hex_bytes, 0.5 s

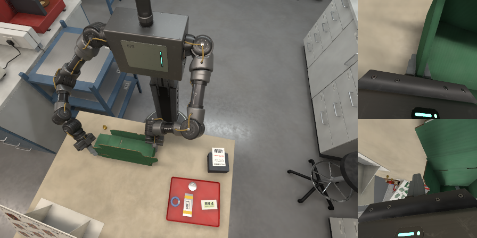R -510 1086 308, 46 69 -56, 43 38 82, 0. L -154 1152 353, -7 91 -41, -99 -1 15, 9. Base. Camera 2036, 0 89 45, 100 0 0

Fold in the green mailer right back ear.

82378483A7827CB812FCD7F68007FF7FD838801F4A800800800
